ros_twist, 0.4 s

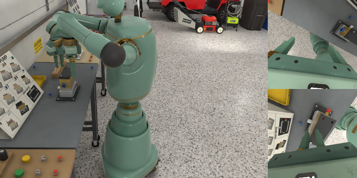R 424 3 1033, 0 0 -100, -92 -40 0, 20. L 350 271 1122, 0 0 -100, 5 -100 0, 110. Base. Camera 331 1276 1567, -24 -84 -49, -97 25 4

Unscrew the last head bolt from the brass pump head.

right_twist: {linear: {x: -0.005, y: 0.088, z: -0.001}, angular: {x: 0.00, y: 0.00, z: -0.68}}
right_gripper: {position: 0.020}
left_twist: {linear: {x: 0.000, y: 0.000, z: 0.000}, angular: {x: 0.00, y: 0.00, z: 0.00}}
left_gripper: {position: 0.110}
cmd_vel: {linear: {x: 0.000, y: 0.000}, angular: {z: 0.000}}
